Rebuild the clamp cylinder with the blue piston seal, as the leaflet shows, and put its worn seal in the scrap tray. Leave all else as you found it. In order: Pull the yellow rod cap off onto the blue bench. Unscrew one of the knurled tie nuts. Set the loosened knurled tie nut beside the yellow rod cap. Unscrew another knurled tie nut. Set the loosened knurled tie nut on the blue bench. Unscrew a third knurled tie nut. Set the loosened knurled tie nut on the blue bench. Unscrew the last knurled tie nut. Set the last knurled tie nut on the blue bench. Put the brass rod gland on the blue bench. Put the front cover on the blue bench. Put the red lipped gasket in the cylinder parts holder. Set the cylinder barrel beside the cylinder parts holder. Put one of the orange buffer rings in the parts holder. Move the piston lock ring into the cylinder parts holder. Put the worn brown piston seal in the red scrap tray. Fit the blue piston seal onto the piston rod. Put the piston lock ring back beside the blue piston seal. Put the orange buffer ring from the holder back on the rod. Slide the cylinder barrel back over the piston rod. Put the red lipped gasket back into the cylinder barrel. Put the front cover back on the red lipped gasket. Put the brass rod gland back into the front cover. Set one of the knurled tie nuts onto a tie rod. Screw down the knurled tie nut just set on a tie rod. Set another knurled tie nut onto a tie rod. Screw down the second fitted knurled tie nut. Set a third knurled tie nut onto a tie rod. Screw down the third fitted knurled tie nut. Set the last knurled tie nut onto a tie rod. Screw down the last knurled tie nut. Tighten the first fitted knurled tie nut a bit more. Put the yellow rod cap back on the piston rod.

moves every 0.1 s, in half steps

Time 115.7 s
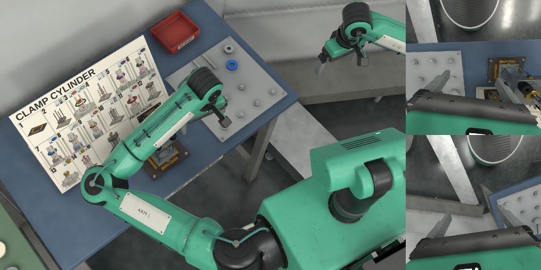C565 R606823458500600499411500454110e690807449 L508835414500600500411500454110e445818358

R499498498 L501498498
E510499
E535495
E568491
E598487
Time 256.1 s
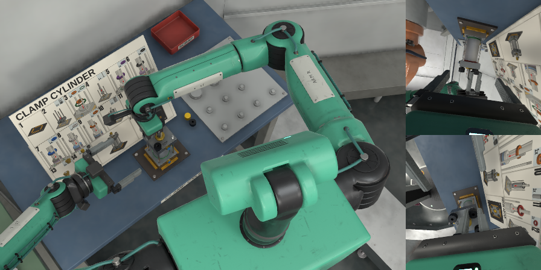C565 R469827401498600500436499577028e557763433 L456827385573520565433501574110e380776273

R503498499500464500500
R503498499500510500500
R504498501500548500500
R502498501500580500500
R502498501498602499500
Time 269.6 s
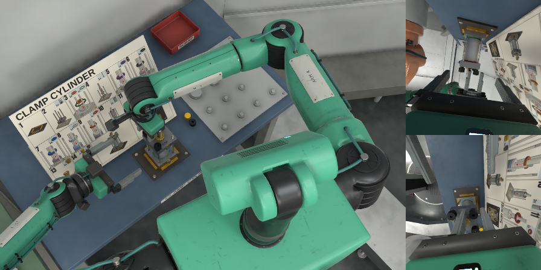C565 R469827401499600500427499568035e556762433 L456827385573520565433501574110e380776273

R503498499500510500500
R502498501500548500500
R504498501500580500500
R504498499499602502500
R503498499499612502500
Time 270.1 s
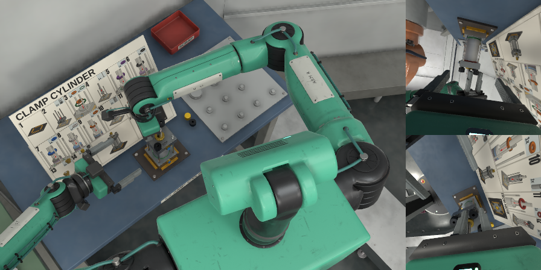C565 R469827401498600500467499594027e557765433 L456827385573520565433501574110e380776273

R502498501498614499500
R503498499498614499500
R503498499500614500500
R503498499500612500500
R503500499500610500500
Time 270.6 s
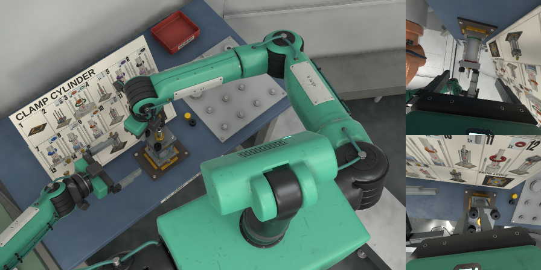C565 R469827401499600500564500576027e558771431 L456827385573520565433501574110e380776273

R503500499500580500500
R503500499500536500500
R503498499
R503498499500500500487
hold
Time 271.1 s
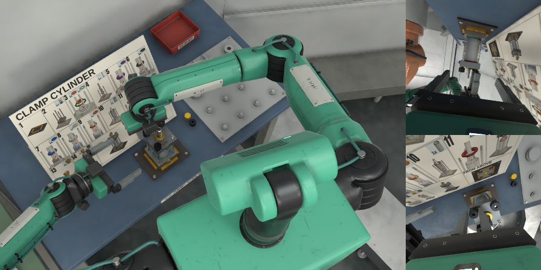C565 R469827401499600501587500549021e558774430 L456827385573520565433501574110e380776273

hold
hold
R501498498500500500492
R503498499502480501500
R503498499502450501500
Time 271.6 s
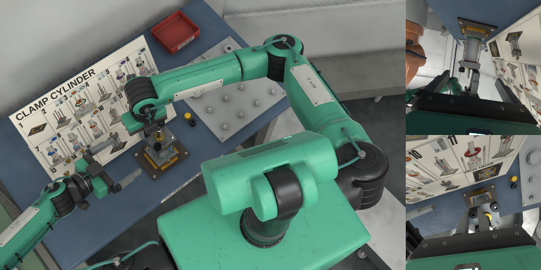C565 R469827401499600501582500557020e558773431 L456827385573520565433501574110e380776273

R503498499500420500500
R501498498500400500500
R501498498502390501500
R501498498502386501500
R503498499500386500500
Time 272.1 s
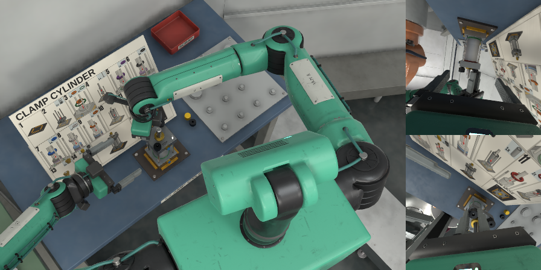C565 R469827401499600501502499600020e557767432 L456827385573520565433501574110e380776273

R503498499500386500500
R503498499499388502500
R503498499501392503500
R503498499502422501500
R503498499502464501500
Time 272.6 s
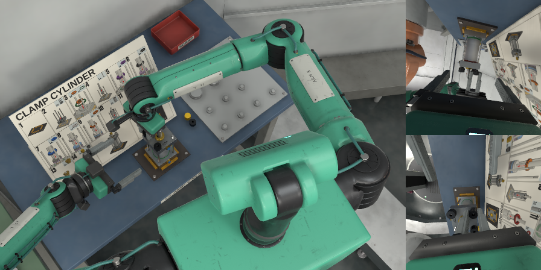C565 R469827401499600500425499566020e556762433 L456827385573520565433501574110e380776273

R503498499500490500500
hold
hold
R503498499500500500515
R503498499500500500507
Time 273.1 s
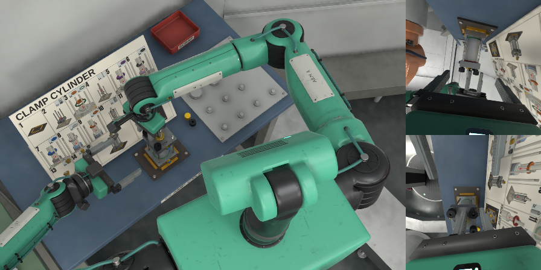C565 R469827401499600500424499565035e556762433 L456827385573520565433501574110e380776273

hold
R503498499499520502500
R503498499499550502500
R503498499500580500500
R503498499500602500500
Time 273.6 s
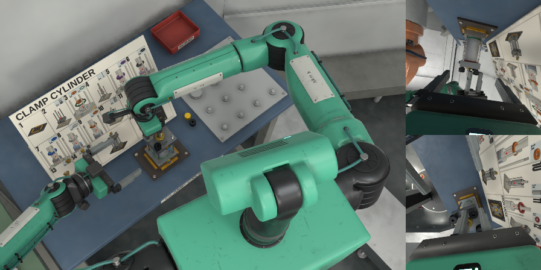C565 R469827401498600500458499591027e557763433 L456827385573520565433501574110e380776273

R503498499500612500500
R504500499500614500500
R503500499498614499500e501518496
R503498499500614500500
R503498499500612500500
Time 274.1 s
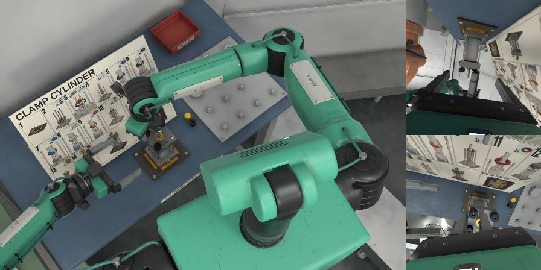C565 R469827402499600501557500582027e557769432 L456827385573520565433501574110e380777273

R503498499499608502500
R503500499500580500500
R503498499500536500500
R503498499500508500500
R503498499500500500487
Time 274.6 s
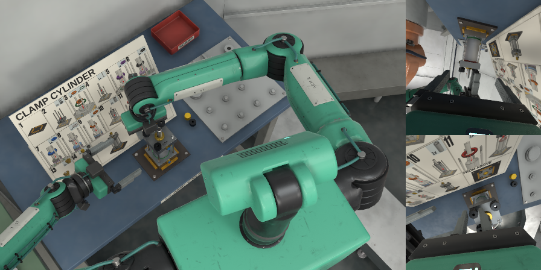C565 R469827401499600501587500548027e558772431 L456827385573520565433501574110e380776273

hold
hold
hold
hold
R503498499500480500492
R503498497500450500500
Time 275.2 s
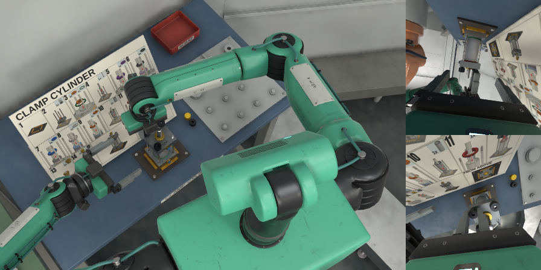C565 R469827402499600501585500553020e558772431 L456827385573520565433501574110e380777273

R501498496500422500500
R501498498502400501500
R501498498502388501500
R501498498500386500500
R503498499500386500500
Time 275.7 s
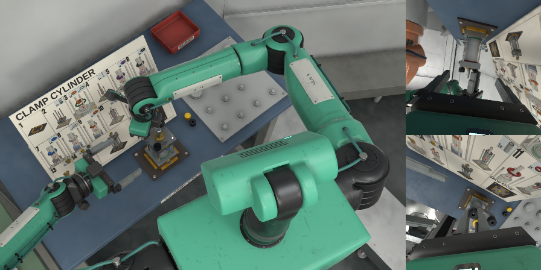C565 R469827401499600500512500599020e557766432 L456827385573520565433501574110e380777273

R503498499501386503500
R503498499501386503500
R504498499502390501514
R504498499500420500507
R503498499500464500500
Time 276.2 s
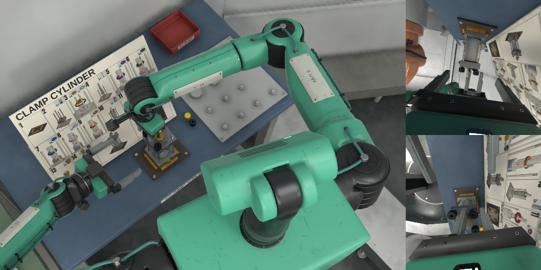C565 R469827401499600499427499568027e556761433 L456827385573520565433501574110e380777273

hold
hold
R504498501500520500500
R504498501500550500500
R503498499500580500500
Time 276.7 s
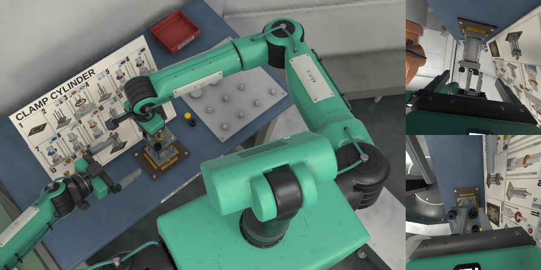C565 R469827401499600500436500577027e556762433 L456827385573520565433501574110e380777273

R503498499500600500500
R501500498500610500500
R502500501500614500500
R503498499500614500500
R503498499499614502500
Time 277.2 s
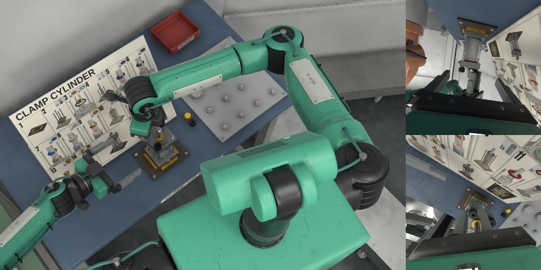C565 R469827402499600500529500596027e557767432 L456827385573520565433501574110e380776273

R503498497500612500500
R503498499500608500500
R503498499500578500500
R503498499500536500500
R503500497500510500500
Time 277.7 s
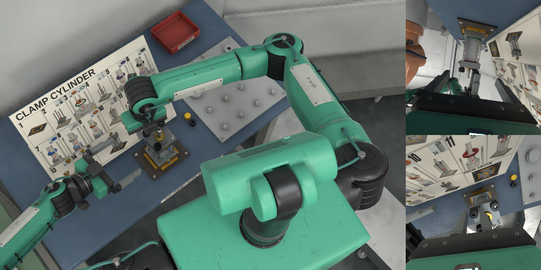C565 R469827401499600501587500549027e558772431 L456827385573520565433501574110e380776273

R503500499500500500487
R503498499
hold
hold
hold
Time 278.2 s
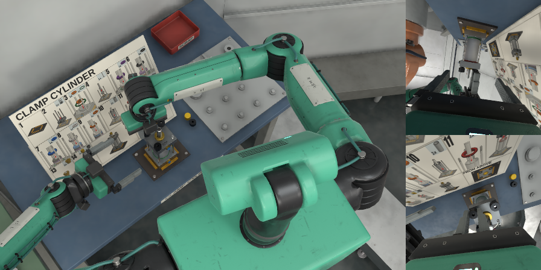C565 R469827402499600501587500549020e558772431 L456827385573520565433501574110e380777273

R503498499500482500492
R503498499500452500500
R503498499500420500500
R503498499501400503500
R503498499501388503500
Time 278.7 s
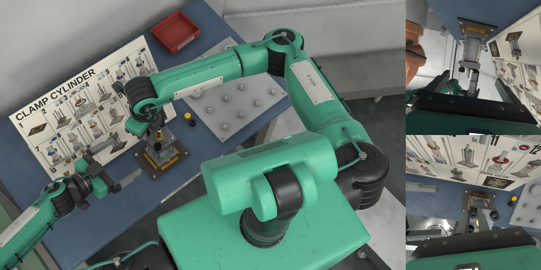C565 R469827402499600501542500591019e557769432 L456827385573520565433501574110e380776273

R503498499500386500500
R503498499500386500500
R501498498502386501500
R500498500502388501500
R500498500502392501500
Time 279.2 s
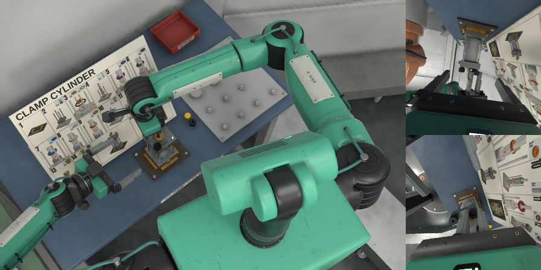C565 R469827401499600500444500583019e556763433 L456827385573520565433501574110e380777273

R500498500500420500500
R500498500500462500500
hold
hold
R502498501501502503514
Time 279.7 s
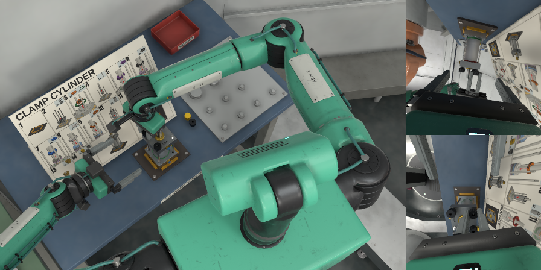C565 R469827401499600499424500565019e556761433 L456827385573520565433501574110e380777273

R503498499501502503508
hold
R503498499
R503498499500508500500
R503498499498534499500
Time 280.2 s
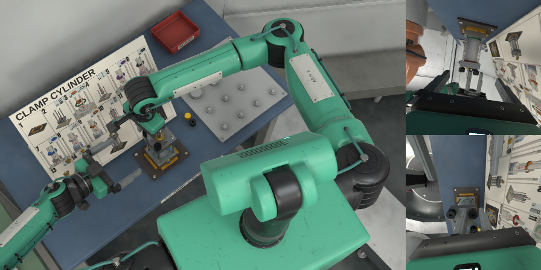C565 R469827401498600500427499569027e556761433 L456827385573520565433501574110e380777273

R503498499498564499500
R504498501500592500500
R504498501500608500500
R503498499500614500500
R503500499500614500500
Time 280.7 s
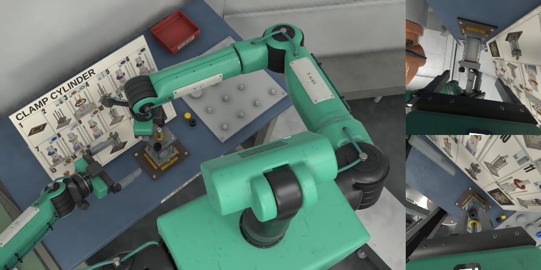C565 R469827402499600500508500600027e557766433 L456827385573520565433501574110e380777273

R503500499500614500500
R503498499500612500500
R503498499500610500500
R503498499500598500500
R503498499500558500500
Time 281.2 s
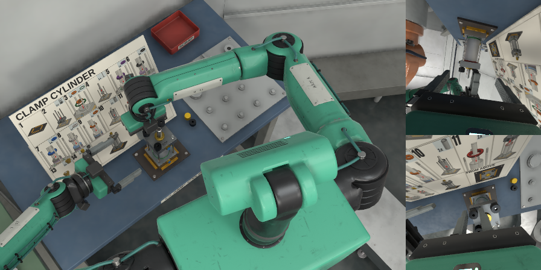C565 R469827402499600501586500552027e557772431 L456827385573520565433501574110e380777273

R503498499499520502500
hold
R503498499500500500486
R503498499
hold
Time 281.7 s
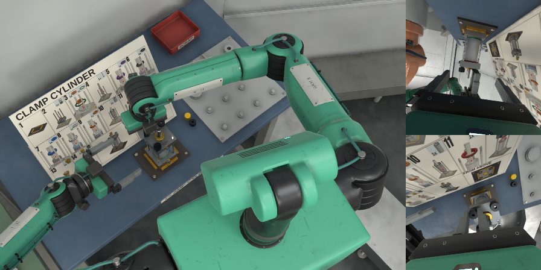C565 R469827402499600501587500548020e558773431 L456827385573520565433501574110e380777273

hold
R503498499500492500500
R503498499500466500492
R503498499502436501500
R503498499502408501500
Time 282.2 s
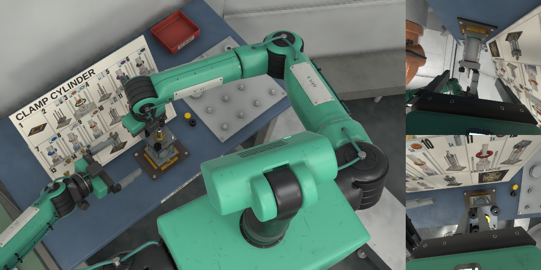C565 R469827402499600501567500574020e558771431 L456827385573520565433501574110e380777273

R503498499502392501500
R503498499500386500500
R503498499500386500500
R503498499502386501500
R502498501502386501500
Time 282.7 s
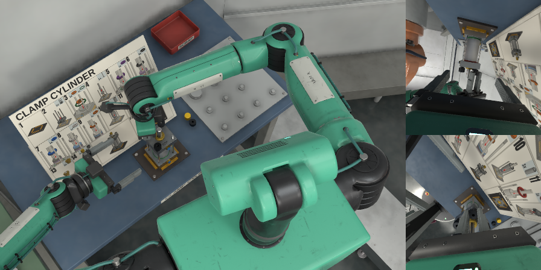C565 R469827401498600500471499596019e557765433 L456827385573520565433501574110e380777273

R502498501502390501500
R502498501502404501515
R502498501502442501508
R503498499500478500500
hold
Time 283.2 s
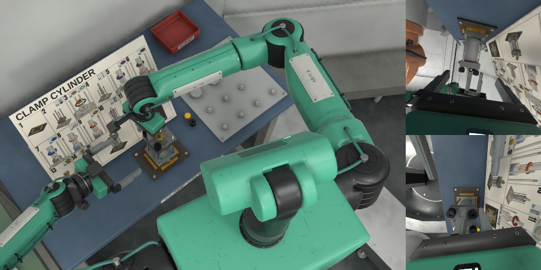C565 R469827401499600499424499565027e556761433 L456827385573520565433501574110e380777273

R503498499500508500500
R503498499500536500500
R503500499500566500500
R503500499500590500500
R503500499500606500500
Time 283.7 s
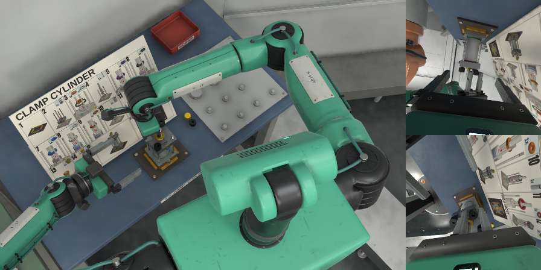C565 R468827401499600500467500594027e556763433 L456827385573520565433501574110e380777273

R504498499500614500500
R504498499500614500500
R504500499499614502500
R503500499500614500500
R503498499500610500500
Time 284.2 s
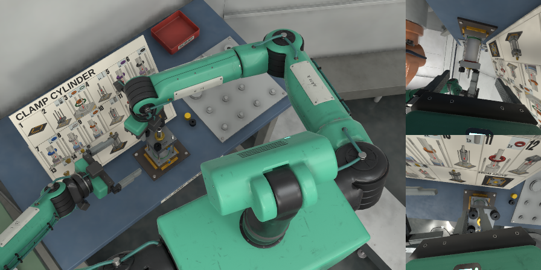C565 R469827402499600501565500576027e558770432 L456827385573520565433501574110e380777273

R503498499500596500500
R502498501500558500500
R503498499500522500500
hold
R503498499500498500486
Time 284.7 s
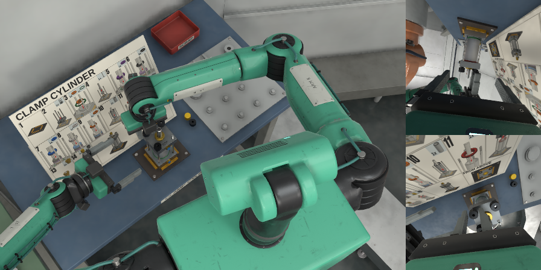C565 R469827402499600501588500548027e558773431 L456827385573520565433501574110e380776273

hold
hold
R503498499
R503498499500494500492
R503500499500466500500
R503500499500436500500
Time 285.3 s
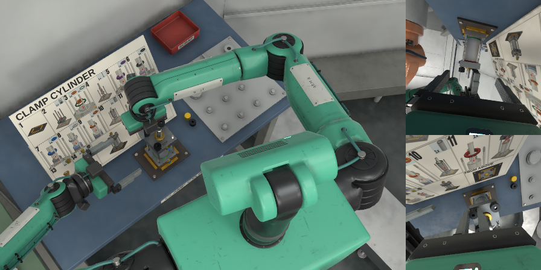C565 R469827402499600501582500557019e558772431 L456827385573520565433501574110e380777273

R503500499502410501500
R503498499502394501500
R503498499502386501500
R503498499500384500500
R503498499502386501500
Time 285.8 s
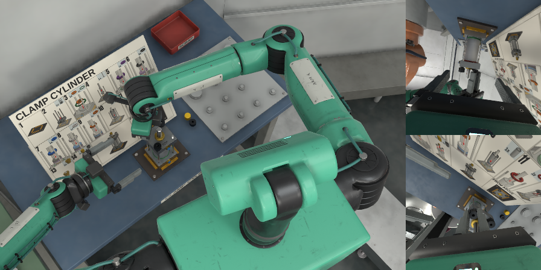C565 R469827402499600500501500600019e557766433 L456827385573520565433501574110e380777273

R503498499502388501500
R503498499502390501500
R503498499500402500500
R503494497500440500500
R505492497
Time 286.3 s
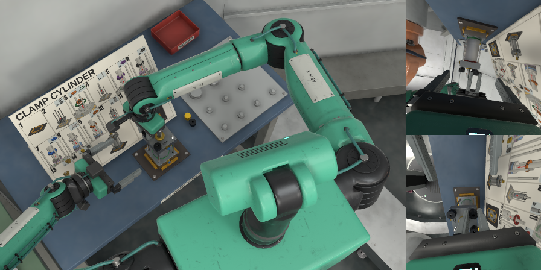C565 R469827401499600500425499566019e556761433 L456827385573520565433501574110e380777273

R503492499
hold
hold
hold
R503494499
R503490499
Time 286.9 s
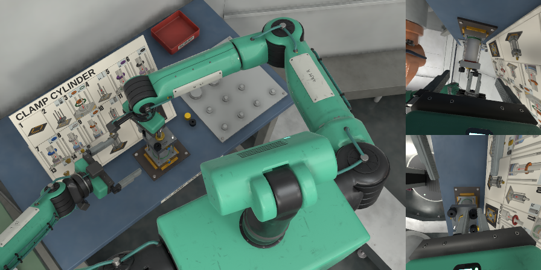C565 R469826401499600500424499565019e556761434 L456827385573520565433501574110e380777273

R504486501
R504486499
R504488499
R503486499
R502478501
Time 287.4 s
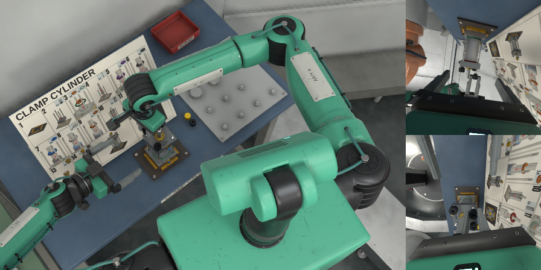C565 R469823401499600500424499565019e556759434 L456827385573520565433501574110e380777273

R504468499
R508452503
R511442506500502500500
R518454508500514500500
R528476512500528500500
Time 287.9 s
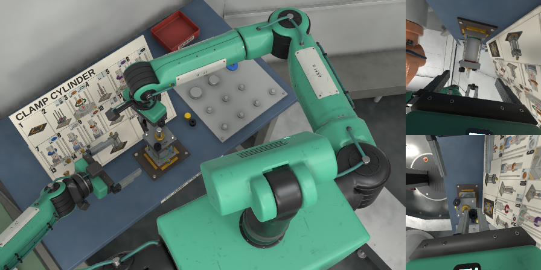C565 R471812403498600500427499568019e558753435 L456827385573520565433501574110e380776273

R535492516498538499500
R538498517498540499500e537496508
R537500515500538500500
R537500515500538500500
R539500515500540500500
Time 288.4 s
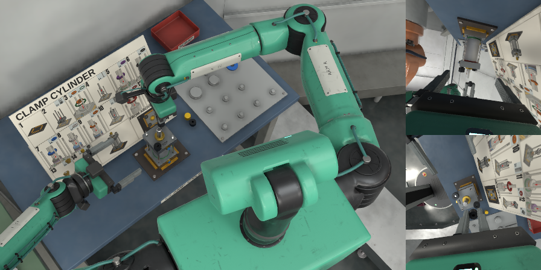C565 R479811407498600500455499589019e568753437 L456827385573520565433501574110e380776273

R540498518500540500500
R540500518500538500500
R540500520500538500500
R538500519500540500500
R536500519500540500500
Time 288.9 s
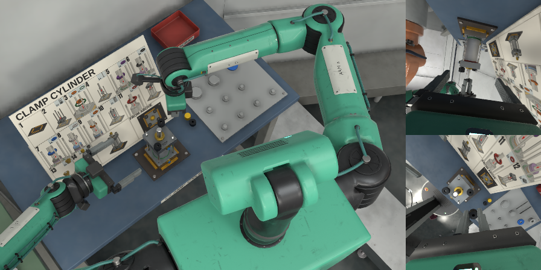C565 R489811412498600500490500599019e579754439 L456827385573520565433501574110e380776273

R538500519500538500500
R538498517500538500500
R535500516500540500500
R533506513500540500500
R530510512500538500500
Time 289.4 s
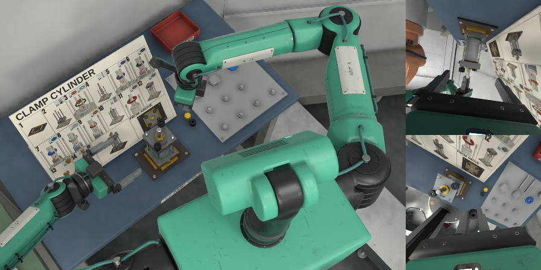C565 R498812417499600501526500597019e589755438 L456827385573520565433501574110e380776273

R528516512500538500500
R530532512500540500500
R530552510500540500500
R525570508500538500500
R515580505500538500500
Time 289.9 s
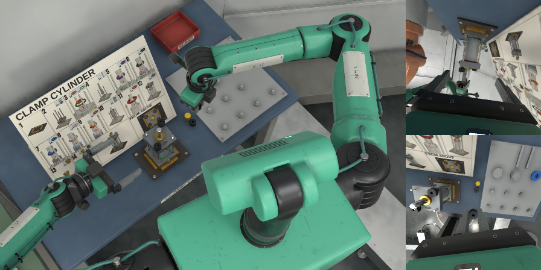C565 R505823420499600501558500581019e597761437 L456827385573520565433501574110e380776273

R509586503500538500500e503542491
R508586503500536500500e501540490
R504588501500524500500
R503588497500512500500
R501580496
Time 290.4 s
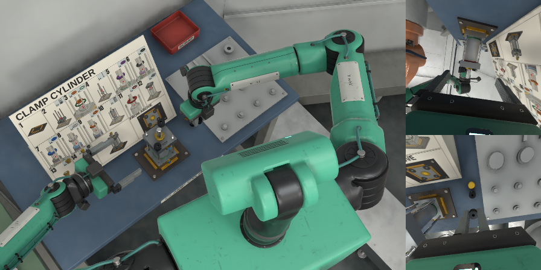C565 R506847421500600500577500564019e597773434 L456827385573520565433501574110e380776273

R501566498
R500548500
R500530500
R501514498
hold
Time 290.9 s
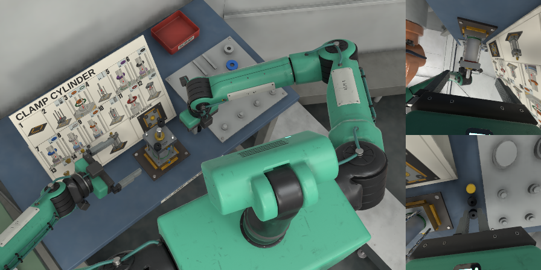C565 R506859421500600500577500563019e595779432 L456827385573520565433501574110e380776273

hold
hold
R502500501
R504506501
R504508499
R504504499
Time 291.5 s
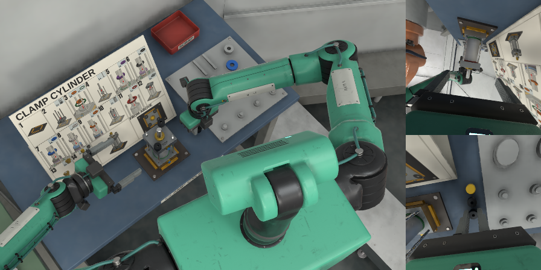C565 R506860421500600500577500563019e595779431 L456827385573520565433501574110e380776273

hold
R503500499
R503500499
R503502499
hold
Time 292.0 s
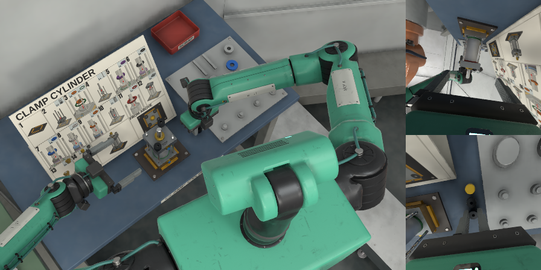C565 R506861421500600500577500563019e595780431 L456827385573520565433501574110e380776273

R503502499
hold
R503498499
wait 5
R503498499500500500514
R503498499499500502510
hold
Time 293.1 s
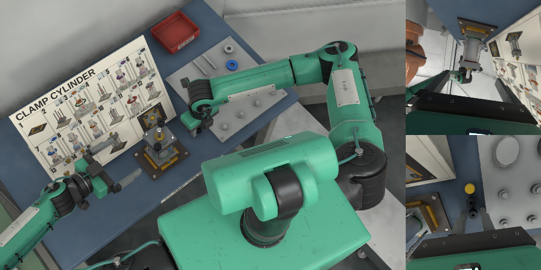C565 R507861421499600500577500563032e596780431 L456827385573520565433501574110e380776273

hold
hold
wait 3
R501484498
R501468498
R500450500
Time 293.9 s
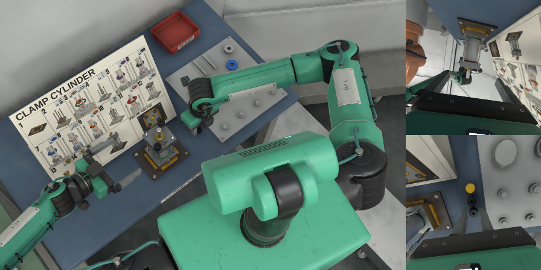C565 R506858421499600500577501563029e596779432 L456827385573520565433501574110e380776273

R503438499
R504424499
R504414499
R497410497500496500500
R492410493501490498500
